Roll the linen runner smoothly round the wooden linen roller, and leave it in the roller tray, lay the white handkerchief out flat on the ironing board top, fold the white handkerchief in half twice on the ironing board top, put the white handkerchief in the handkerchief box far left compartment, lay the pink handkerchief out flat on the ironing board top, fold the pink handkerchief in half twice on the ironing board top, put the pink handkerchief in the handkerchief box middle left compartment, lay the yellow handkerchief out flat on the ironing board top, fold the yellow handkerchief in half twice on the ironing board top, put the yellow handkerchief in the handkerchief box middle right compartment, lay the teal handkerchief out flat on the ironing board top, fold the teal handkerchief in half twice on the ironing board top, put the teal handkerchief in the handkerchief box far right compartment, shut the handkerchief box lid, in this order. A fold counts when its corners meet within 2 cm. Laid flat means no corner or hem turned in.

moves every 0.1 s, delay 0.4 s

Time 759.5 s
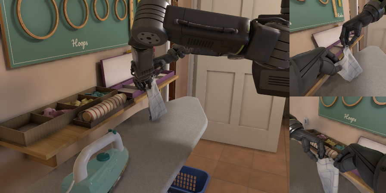C517 R509561531473587458404480521000t514538602i516550605m503549605r490544602l476545592e615538569 L502569514535584541550520416000t513463602i517451606m503452605r489458602l477455592e504501412

R495494511505498499500 L488477509497492505500
R496496508 L491483507498495503500
hold
hold
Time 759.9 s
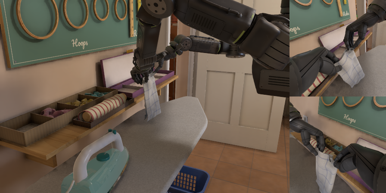C517 R507559535474589462404480518000t514538602i516550605m503549605r490544602l476545592e613536569 L498562516525588540558520421000t513463602i517451606m503452605r489458602l477455592e511483423

hold
hold
hold
hold
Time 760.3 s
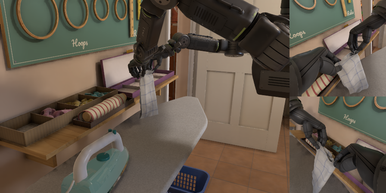C517 R506558538476590465403480516000t514538602i516550605m503549605r490544602l476545592e611534569 L495557519520590539561520424000t513463602i517451606m503452605r489458602l477455592e515478426

hold
hold
hold
hold
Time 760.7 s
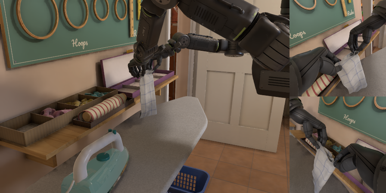C517 R506558538476590465403480516000t514538602i516550605m503549605r490544602l476545592e611534569 L495557519519590539562520424000t513463602i517451606m503452605r489458602l477455592e515478427

hold
hold
hold
hold
hold
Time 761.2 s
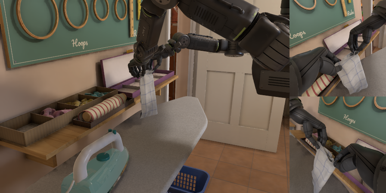C517 R506558538475590465403480516000t514538602i516550605m503549605r490544602l476545592e611534569 L495557519519590539562520424000t513463602i517451606m503452605r489458602l477455592e515478427

hold
hold
hold
hold
hold
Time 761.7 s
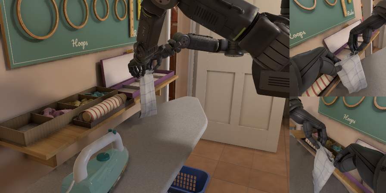C517 R506558538475590465403480516000t514538602i516550605m503549605r490544602l476545592e611534569 L495557519519590539562520424000t513463602i517451606m503452605r489458602l477455592e515478427

L502500500500501499500
L506500504498505496500
L508500507495509492500
L506500506491511489500e486524494
L499500501489510489500e484527492
L493500496489506491500e486525491
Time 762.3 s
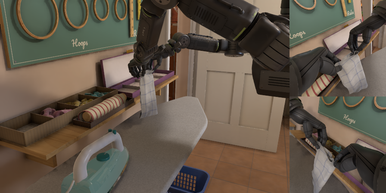C517 R506558538475590465403480516000t514538602i516550605m503549605r490544602l476545592e611534569 L495557519520590539561520423000t513463602i517451606m503452605r489458602l477455592e515478427

L491501494492503495500
hold
L498501497
hold
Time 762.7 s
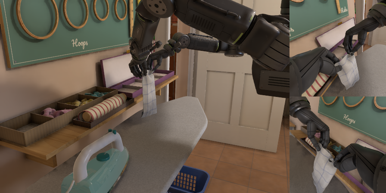C517 R506558538475590465403480516000t514538602i516550605m503549605r490544602l476545592e611534569 L497557521533590528554506416000t513463602i517451606m503452605r489458602l477455592e512483425

hold
hold
hold
hold
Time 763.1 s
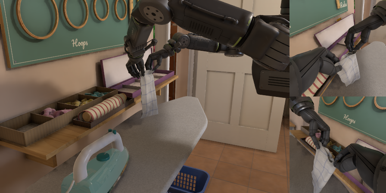C517 R506558538475590465403480516000t514538602i516550605m503549605r490544602l476545592e611534569 L495557519537590523553500415000t513463602i517451606m503452605r489458602l477455592e510488424

hold
L501500498
hold
hold
hold
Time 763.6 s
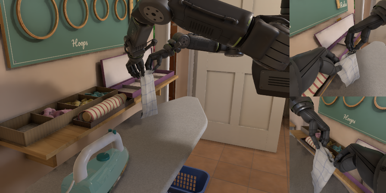C517 R506558538476590465403480516000t514538602i516550605m503549605r490544602l476545592e611534569 L495557519537590523553500415000t513463602i517451606m503452605r489458602l477455592e510488424

hold
hold
Le495510495
Le491519490
L501501499e487529485
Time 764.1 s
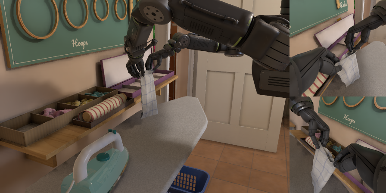C517 R506558538476590465403480516000t514538602i516550605m503549605r490544602l476545592e611534569 L495557519537590523553500415000t513463602i517451606m503452605r489458602l477455592e510488423

Le486536484
Le486542483
L500500499e487548484
Le490552485
Le492556489
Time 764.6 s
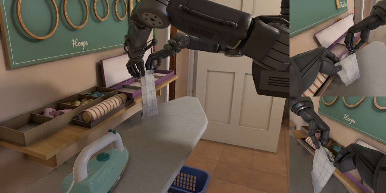C517 R506558538475590465403480516000t514538602i516550605m503549605r490544602l476545592e611534569 L496557519537590523552500415000t513463602i517451606m503452605r489458602l477455592e508491421

Re500499501 Le497558493
Le500559498
Le504560502
Lm500506498e509560507
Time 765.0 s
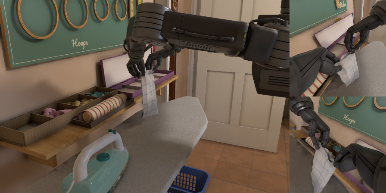C517 R506558538475590465403480516000t514538602i516550605m503549605r490544602l476545592e611534569 L496557519537590522552500415000t513463602i517451606m503452605r489458602l477455592e504505416

Le513560512
Ll499501500e515553513
hold
Lm501506497l500501500
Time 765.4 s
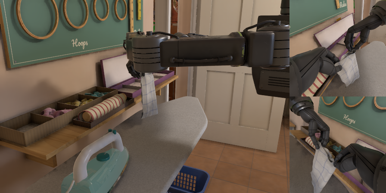C517 R506558538475590465403480516000t514538602i516550605m503549605r490544602l476545592e611534570 L496557519537590522552500415000t513463602i517451606m503452605r489458602l477455592e503522415

hold
hold
L501500499
hold
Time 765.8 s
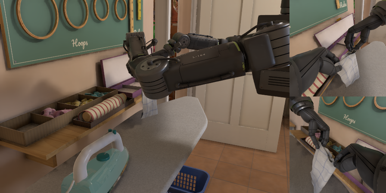C517 R506558538475590465403480516000t514538602i516550605m503549605r490544602l476545592e611534570 L496557519537590523553500415000t513463602i517451606m503452605r489458602l477456592e507538418

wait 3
R500505500 L500506499503496504500
R500510500 L499512499507492509500
R500515500 L499518499510488512500
R501517499 L501519498511488513500
R503519498500499499500 L504520497508491510500
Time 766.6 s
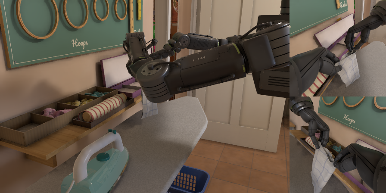C517 R506558538475590465403480516000t514538602i516550605m503549605r490544602l476545592e611534570 L495557519537590523553500415000t513463602i517451606m504452605r489458602l477456592e507540418

R506520496501499499500 L507520496504495506500
R510521493501499498500 L512521494500498503500
R514521489 L516521491
R519522486502500498500 L520521488498501501500
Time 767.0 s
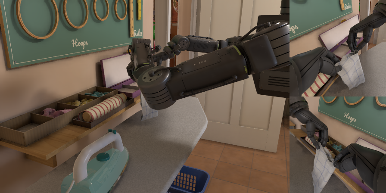C517 R506561538476590465403480516000t514538602i516550605m503549605r490544602l476545592e611535569 L494561519525591533560512421000t513463602i517451606m504452605r489458602l477456592e508545414

R522521485 L523521486498501501500
R524521485502499498500 L524521486
R525521486 L525522487497501500500
R524521486501498497500 L524521487
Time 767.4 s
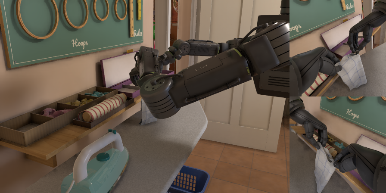C517 R508568537477591466403482515000t514538602i516550605m503549605r490544602l476545592e613537569 L497567518518591536563518424000t513463602i517451606m504452605r489458602l477456592e510549411

R523520487501498497500 L524521488496502499500
R522520487501497496500 L523520487496503499500
R521519487501497496500 L522520487496503499500
R521519487501497496500 L522519486496503499500
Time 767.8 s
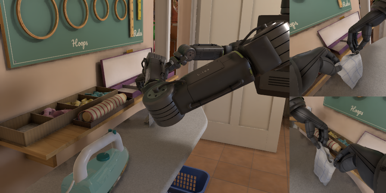C517 R514574532479592467403483515000t514538602i516550605m503549605r490544602l476545592e618540569 L504573514517592535562517423000t513463602i517451606m504452605r489458602l477456592e512553407

R521518487501497496500 L523518485496503499500
R522518487501497496500 L523517486496503499500
R522518486501497496500 L524516487497503499500
R522518487501497496500 L524516488497503498500
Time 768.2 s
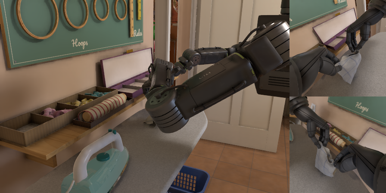C517 R521580529483593468402486512000t514538602i516550605m503549605r490544602l476545592e621542569 L511580510519593531560514421000t513463602i517451606m504452605r489458602l477456592e514556404

R523518487501497496500 L523517488497503498500
R524517487501497496500e510500501 L523516487496503498500
R524516487500497497500 L522515487496503499500
R518511490500497498500 L517510490
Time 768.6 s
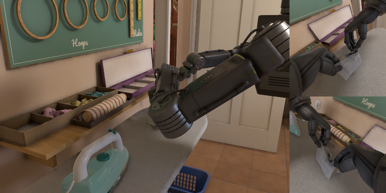C517 R528585525488594468401490509000t514538602i516550605m503549605r490544602l476545592e625543569 L517585506521594526558510419000t513463602i517451606m504452605r489458602l477456592e516559401

R511507494
R505503497500499499500 L505503497
hold
hold
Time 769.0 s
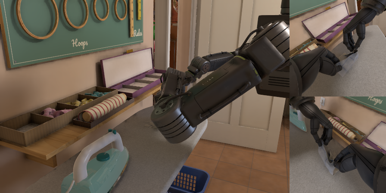C517 R535591521492595469400494506000t514538602i516550605m503549605r490544602l476545592e628544569 L524590502523595522556506417000t513463602i517451606m504452605r489458602l477456592e518561398

hold
hold
hold
hold
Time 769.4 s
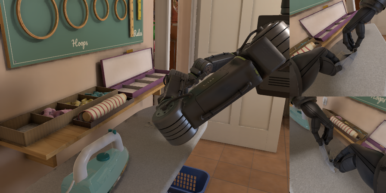C517 R537592520494595469400495504000t514538602i516550605m503549605r490544602l476545592e629544569 L527591501523595521555505417000t513463602i517451606m504452605r489458602l477456592e518562398

hold
hold
hold
R496504502500501499500 L496504504498501501500
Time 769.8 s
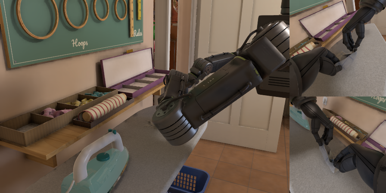C517 R537592520494595469400495504000t514538602i516550605m503549605r490544602l476545592e629544569 L527591501523595521555505417000t513463602i517451606m504452605r489458602l477456592e518562398

R492508505499502497500 L491507508495502502500
R489511508499503496500 L487510512493503502500
R489513510499504495500 L486511514492503503500
R490513510499504495500 L486512514492503503500
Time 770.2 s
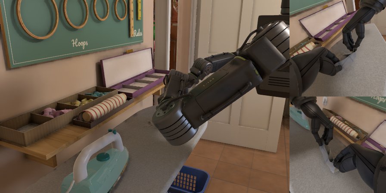C517 R537592520494595469400495504000t514538602i516550605m503549605r490544602l476545592e629544569 L527591501523595521555505417000t513463602i517451606m504452605r489458602l477456592e518562398

R491512510499504495500 L486513513492502503500
R491512510498504495500 L487513514492503503500e495492524
R491511510498504495500 L487514514492502503500
R490512511498504494500 L487513515492503503500
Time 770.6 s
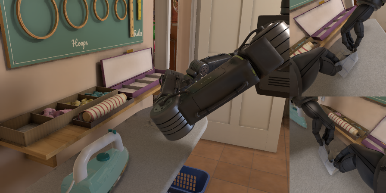C517 R534595522497595468400499507000t514538602i516550605m503549605r490544602l476545592e626545569 L523594504522597513552500415000t513463602i517451606m504452605r489458602l477456592e517561402

R491512511499503494500 L487513515492503503500
R490512511499502494500 L487512515492503503500
R491512511499502495500 L487513515492502503500
R491512511498501495500 L487513516492502503500
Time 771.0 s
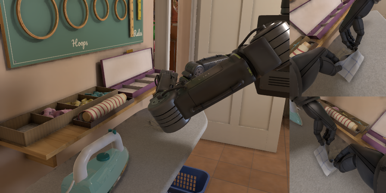C517 R531599525501594466401505511000t514538602i516550605m503549605r490544602l476545592e623546568 L519598508519598504550494414000t513463602i517451606m504452605r489458602l477456592e516559410

R491512512498501495500 L488514516491502503500
R492512513498501495500 L489514517491502504500
R492512513498501494500 L489514517491502504500
R493513513498500494500 L489513518491502504500
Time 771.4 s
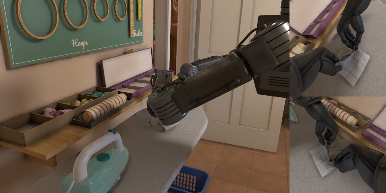C517 R528602529506593464402512514000t514538602i516550605m503549605r490544602l476545592e619546567 L514602513517598495548488413000t513463602i517451606m504452605r489458602l477456592e515557418

R493513513498500494500 L489513518492502503500
R494513513498500495500 L490513519492502503500
R495511512498501495500 L491513519492502503500
R497508509 L493509514494502503500
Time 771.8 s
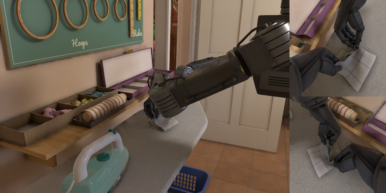C517 R526606533511592461403518514000t514538602i516550605m503549605r490544602l476545592e616547566 L511606518514598485546480413000t513463602i517451606m504452605r489458602l477456592e517555428

R499505505499500498500
hold
L500501500
hold
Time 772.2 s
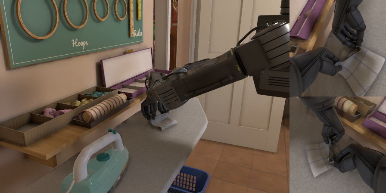C517 R524610537517590459404524514000t514538602i516550605m503549605r490544602l476545592e612548564 L507610524511596476545474415000t513463602i517451606m504452605r489458602l477456592e520553439

hold
hold
L500502500
L499504500
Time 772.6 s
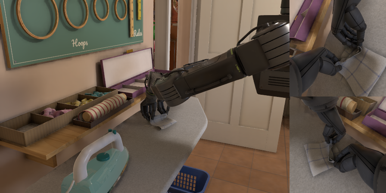C517 R524610537518589458404525513000t514538602i516550605m503549605r490544602l476545592e611548564 L506611525509596474544473415000t513462602i517451606m504453605r489458602l477456592e522552443

L499505500
L499505500
L500505500
L500505500
L500505500i500513495
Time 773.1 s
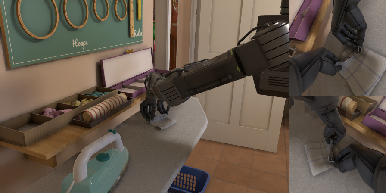C517 R524611537518589458404525513000t514538602i516550605m503549605r490544602l476545592e611548564 L506612526509596474544473415000t513462602i517451606m504453605r489458602l477456592e522552443

L499505500
L499506500
L499506499t501485493
hold
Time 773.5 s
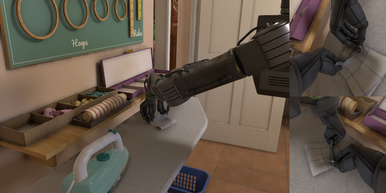C517 R524611537518589458404525513000t514538602i516550605m503549605r490544602l476545592e611548564 L506613526509596474544473415000t513462602i517451606m504453605r489458602l477456592e523552444

hold
hold
L500500499
hold
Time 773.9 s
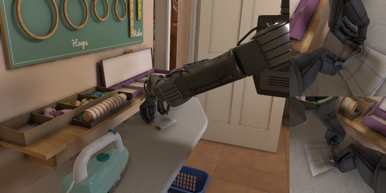C517 R524611537518589458404525513000t514538602i516550605m503549605r490544602l476545592e611548564 L505615526509596474544473415000t514462602i518452606m504454604r489458602l477456592e524553444

hold
L501501499
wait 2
R500500499 L500501498
L500501497
R499501498 L500502496
R498501497 L500502495
R497502497 L499502494
R496502497500499500500 L499501494
R496502497500498500500 L499501493
